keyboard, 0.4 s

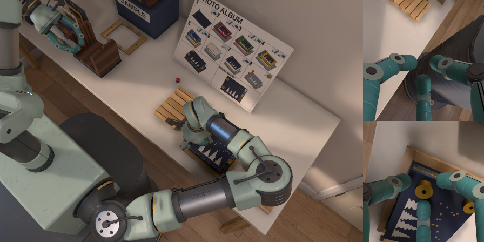R 66 943 358, 0 100 0, 72 0 69, 35, tips 0 -25 146, 23 13 146, -22 13 146. L -326 722 603, 66 67 -34, 26 -63 -73, 19, tips 0 18 147, 15 -9 147, -15 -9 147. Base. Camera 1802, 2 91 42, 100 -2 0

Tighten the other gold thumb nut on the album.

R> q25 x1
